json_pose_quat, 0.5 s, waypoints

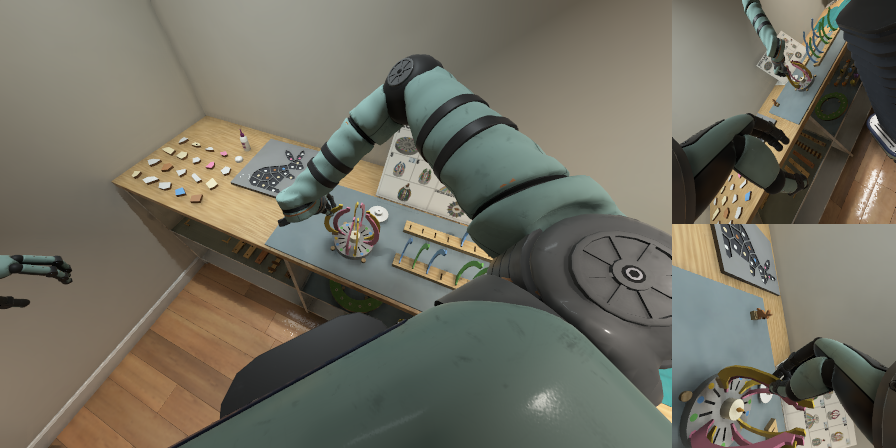R 440 -191 183, -16 -40 -90, 90 -44 4, 1, tips 13 33 105, 18 47 105, 3 45 106. L 383 367 335, 0 -2 -100, -34 94 -2, 46, tips 12 -10 104, 18 -69 106, 3 -69 106. Base. Head -25 55. Camera 59 -28 710, 52 -24 -82, -42 -91 0
{"right": {"position": [0.440, -0.191, 0.183], "rotation": [0.132, 0.830, 0.511, -0.180], "gripper": 0.001, "thumb": [0.013, 0.033, 0.105], "index": [0.018, 0.047, 0.105], "middle": [0.003, 0.045, 0.106]}, "left": {"position": [0.383, 0.367, 0.335], "rotation": [0.000, -0.174, 0.985, -0.009], "gripper": 0.046, "thumb": [0.012, -0.010, 0.104], "index": [0.018, -0.069, 0.106], "middle": [0.003, -0.069, 0.106]}, "base": [0.000, 0.000, 0.000], "head": [-0.438, 0.959]}

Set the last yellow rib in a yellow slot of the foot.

{"right": {"position": [0.438, -0.195, 0.177], "rotation": [0.134, 0.822, 0.525, -0.177], "gripper": 0.000, "thumb": [0.013, 0.037, 0.103], "index": [0.017, 0.045, 0.105], "middle": [0.004, 0.044, 0.105]}, "left": {"position": [0.382, 0.368, 0.334], "thumb": [0.013, -0.010, 0.104]}, "base": [0.000, 0.000, 0.001]}
